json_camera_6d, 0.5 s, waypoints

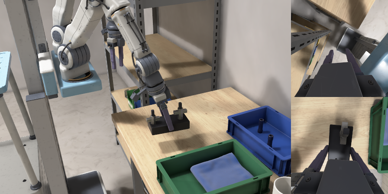R 82 92 1124, 31 82 48, 22 43 -88, 70. L -134 -153 1457, 3 91 41, -62 34 -71, 40. Camera 699, -6 -89 -45
{"right": {"position": [0.082, 0.092, 1.124], "rotation": [0.925, -0.376, 0.050, 0.221, 0.426, -0.878], "gripper": 0.070}, "left": {"position": [-0.134, -0.153, 1.457], "rotation": [0.785, 0.231, -0.575, -0.619, 0.336, -0.710], "gripper": 0.040}}

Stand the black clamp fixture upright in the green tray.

{"right": {"position": [0.092, 0.095, 1.052], "rotation": [0.938, -0.220, -0.268, -0.146, 0.450, -0.881], "gripper": 0.060}, "left": {"position": [-0.134, -0.153, 1.457], "rotation": [0.785, 0.231, -0.575, -0.619, 0.336, -0.710], "gripper": 0.040}}
